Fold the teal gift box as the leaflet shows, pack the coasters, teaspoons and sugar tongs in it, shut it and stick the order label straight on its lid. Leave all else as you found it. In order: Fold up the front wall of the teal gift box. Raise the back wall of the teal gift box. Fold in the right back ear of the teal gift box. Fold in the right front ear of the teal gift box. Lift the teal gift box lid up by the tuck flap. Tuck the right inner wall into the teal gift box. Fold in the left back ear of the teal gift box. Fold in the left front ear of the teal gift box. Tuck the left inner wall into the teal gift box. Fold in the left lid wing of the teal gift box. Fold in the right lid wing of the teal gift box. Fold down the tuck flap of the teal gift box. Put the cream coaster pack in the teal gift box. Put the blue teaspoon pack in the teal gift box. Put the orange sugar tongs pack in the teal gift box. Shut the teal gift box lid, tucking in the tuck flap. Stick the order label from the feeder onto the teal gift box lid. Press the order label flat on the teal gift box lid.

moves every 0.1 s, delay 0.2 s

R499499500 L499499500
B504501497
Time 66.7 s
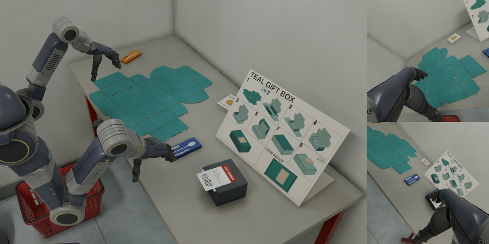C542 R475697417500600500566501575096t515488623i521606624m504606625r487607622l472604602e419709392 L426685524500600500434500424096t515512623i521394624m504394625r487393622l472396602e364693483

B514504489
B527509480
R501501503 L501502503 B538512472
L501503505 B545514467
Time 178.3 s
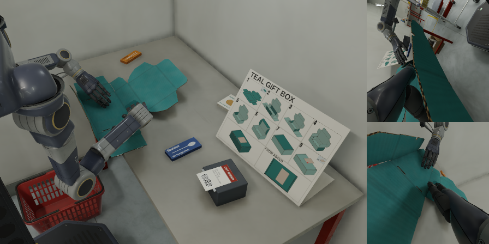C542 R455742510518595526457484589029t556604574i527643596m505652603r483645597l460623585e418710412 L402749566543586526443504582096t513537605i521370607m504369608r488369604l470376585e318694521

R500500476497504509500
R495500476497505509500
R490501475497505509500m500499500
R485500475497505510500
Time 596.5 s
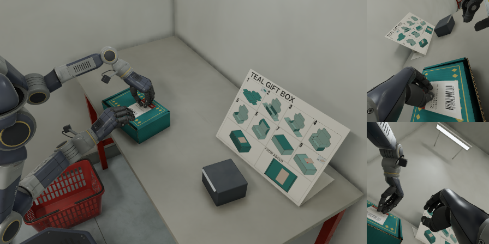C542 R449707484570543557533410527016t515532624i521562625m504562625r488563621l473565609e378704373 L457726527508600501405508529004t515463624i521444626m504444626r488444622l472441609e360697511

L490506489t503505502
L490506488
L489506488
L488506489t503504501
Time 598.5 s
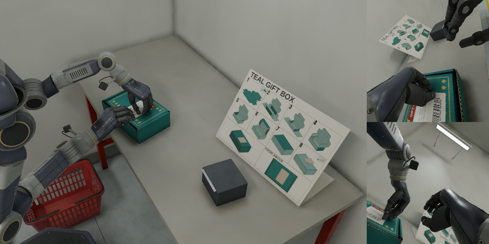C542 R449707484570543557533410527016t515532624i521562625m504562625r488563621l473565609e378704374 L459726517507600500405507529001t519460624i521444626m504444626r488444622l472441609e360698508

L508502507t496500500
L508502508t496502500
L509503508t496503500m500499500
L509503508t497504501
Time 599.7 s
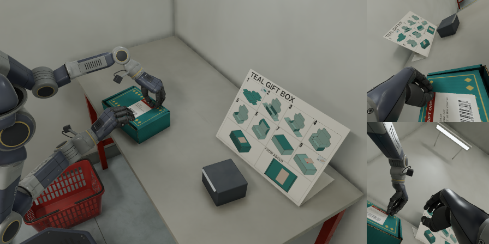C542 R449707484570543557533410527016t515532624i521562625m504562625r488563621l473565609e379704374 L469726527507600500405507529003t516461624i521444626m504443625r488444622l472441609e370689513

L490504510
L489505510
L489505510t498507502
L489505509t498508502
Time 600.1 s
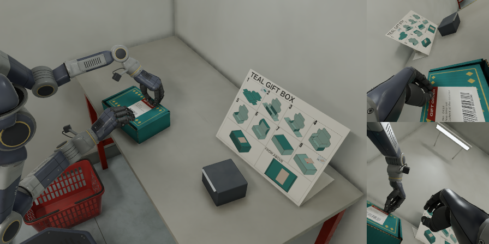C542 R449707484570543557533410527016t515532624i521562625m504562625r488563621l473565609e378704373 L466726532508600500405508529001t513460623i521444626m504443625r488444622l472441609e368690514

L489505509t498509502
L489505508t499510502
L489505506t499511502
L488506500t499511502
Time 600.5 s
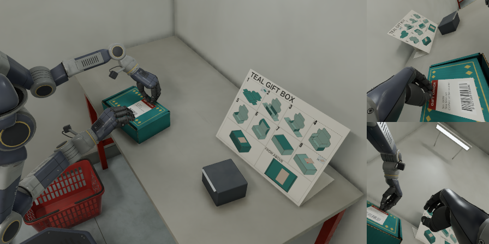C542 R449707483570543557533410527016t515532624i521562625m504562625r488563621l473565609e378704373 L463726535508600500405508529000t514459623i521444626m504443625r488444622l472441609e365691515

L487506496
L487506492t501511503
L488506491
L488506490t504510503
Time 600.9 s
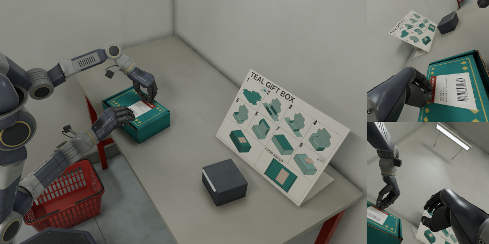C542 R449707484570543557533410527016t515532624i521562625m504562625r488563621l473565609e378704373 L458726535508600501405508529003t511462623i521444626m504443625r488444622l472441609e362694514

L488506490
L488507490t506508502
L488506490t506507502
L487506489t507506502
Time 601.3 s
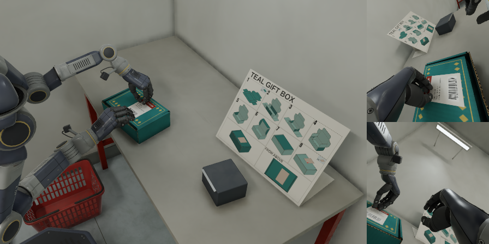C542 R449707484570543557533410527016t515532624i521562625m504562625r488563621l473565609e378704373 L455726531508600501405508529006t512465624i521444626m504443625r488444622l472441609e359697511

L488506489
L488506489t506505501
L488506489t506504501
L488506489
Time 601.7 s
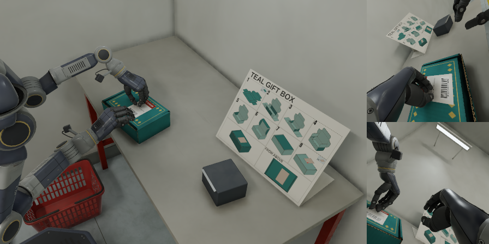C542 R449707484570543557533410527016t515532624i521562625m504562625r488563621l473565609e378704373 L450726528508600501405508529006t514465625i521444626m504443625r488444622l472441609e355699509

L488505489t504504501
L489505490t503504501
L489505491
L491505492t502503501
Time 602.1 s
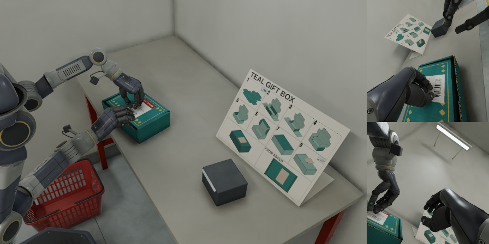C542 R449707484570543557533410527016t515532624i521562625m504562625r488563621l473565609e378704373 L447726524508600501405508529005t517464625i521444626m504443625r488444622l472441609e352702506

L494505494
hold
Lt502504501
hold
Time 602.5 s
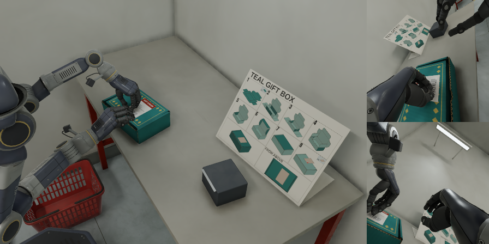C542 R449707484570543557533410527016t515532624i521562625m504562625r488563621l473565609e378704373 L444726522508600501405507529004t516463624i521444626m504443625r488444622l472441609e350703504

hold
R500499499t500491500i500509500m500509500r500509500l500509500 L498504497t501513501i500492500m500492500r500491500l500492500
R500499498t500482500i500517500m500517500r500512500l499517500 L498502497t501524501i500483500m500485500r500483500l500488500
Rt500476500i500524500m500522500r500518501l499523500 L497500498t501536499i500479500m500481500r500478500l499481501
R499499497t500473500i500526500m500525500r500523501l500521498 L497496499t501544496i500474499m500479500r500476500l498477500
R500498496t501476499i500525499m500526500r500526501l501518494 L498491499t500543493i500473500m500477501r500474500l499476497
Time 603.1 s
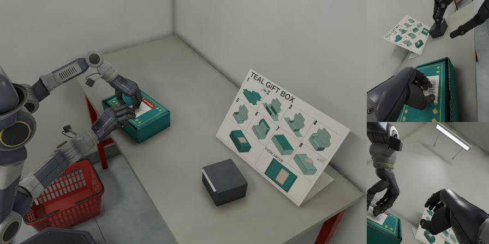C542 R449707483570543557533410527047t515516624i521578626m504578625r488575622l472582610e378704373 L444726522507600500405507530036t517481625i521429626m504430625r488428622l472429610e350703504

R501498495t500480498i500516499m500521500r500522499l501512495 L499485499t499521497i500473499m500471500r500474500l500479494
R501497493 L499483499t498504500m500478499r500481499l502486495
R501496491500501500500i500504499m500504500r500507499l499507496 L498482501t499494503l501491496
R502495490l499505497 L495482503t499495502l501495497
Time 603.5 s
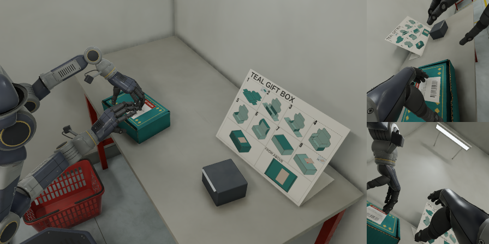C542 R449706481570543557533410527096t515489623i521603625m504606625r488603622l473599605e377703372 L444721522507600500405507529096t516517621i521396625m504398626r487396622l471401605e351702505

R503495490499501501500 L492482506500499499500i500499500l500497498
R503495489 L488482510
R503495488 L484482514500499499500
R502494487 L483483517499499498500
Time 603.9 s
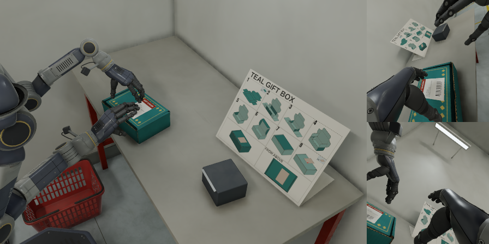C542 R451704476570544556535410528096t515488623i521605624m504606625r487607622l472601604e374702370 L440712526509600500404508528096t515513623i521394624m504394625r487393622l473399604e351701507

R503494487500501501500 L482484518499499498500
R503494487 L481484519500499498500
R504494487499501501500 L480483519499498498500
R503493486 L480483519499498498500
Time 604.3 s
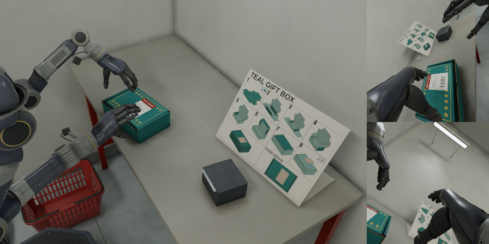C542 R452702472570545555536411527096t515488623i521605624m504606625r487607622l472601604e372699367 L433706533512599500404511527096t515513623i521394624m504394625r487393622l473399604e349701510

R503493486 L480483519
R503494487 L481483518500499498500
R503495488500501501500 L482483519499499498500
R503496490 L482484519499499498500
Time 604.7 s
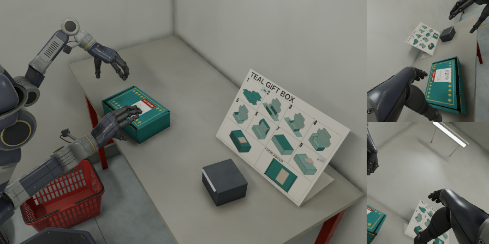C542 R454699466570546554536411528096t515488623i521605624m504606625r487607622l472601604e369697363 L425699541515599499404515524096t515513623i521394624m504394625r487393622l473399604e347699513

R502497491 L481485519
R501497493499500500500 L482485518500499499500
R501498494 L485486515500498498500
R501499495 L488490510
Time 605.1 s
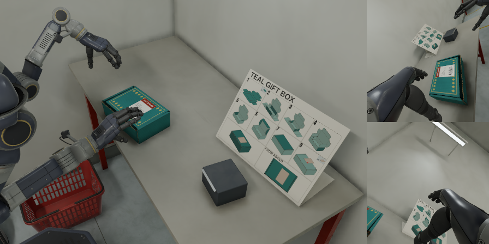C542 R455697462570547553538412529096t515488623i521605624m504606625r487607622l472601604e368695362 L416691551518598499404518523096t515513623i521394624m504394625r487393622l473399604e346697518

R500499497 L491493507
R500499498 L495495504499500500500
R500499498 L498497502
hold
